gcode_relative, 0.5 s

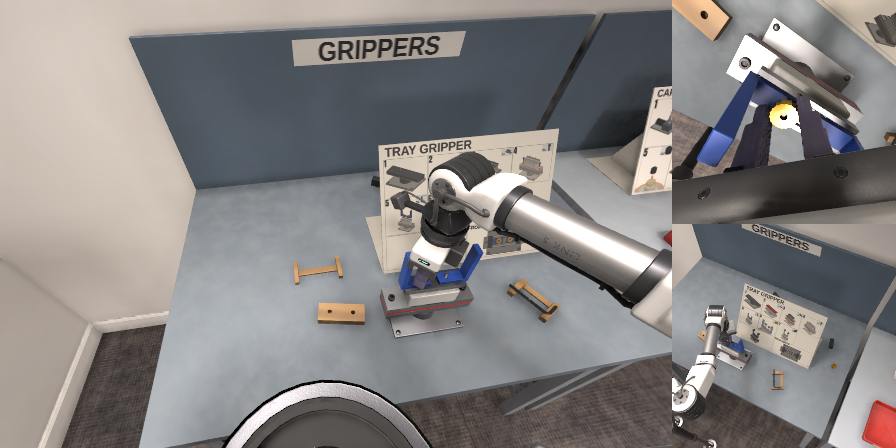R 551 -190 143, 0 1 -100, 78 -62 0, 25. Base. Camera 249 -5 625, 67 -5 -74, -7 -100 0

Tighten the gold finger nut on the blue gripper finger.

G91 G1 X-0.2 Y0.0 Z0.5 A0.0 B0.0 C7.6 S40.2
